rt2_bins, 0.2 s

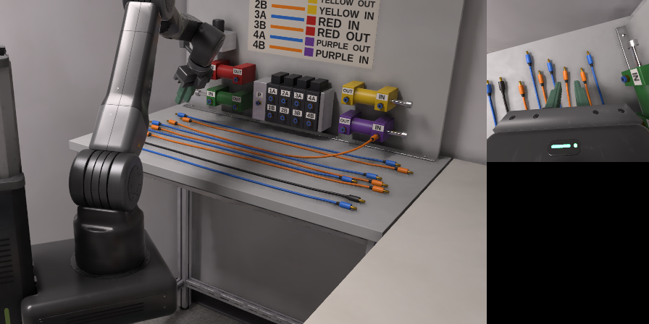R 413 574 91, -20 46 -87, 91 40 0, 24. Base. Camera -150 -1106 565, 39 85 -36, 91 -41 4

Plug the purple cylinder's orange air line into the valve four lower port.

0 117 143 122 128 128 138 198 128 128 128
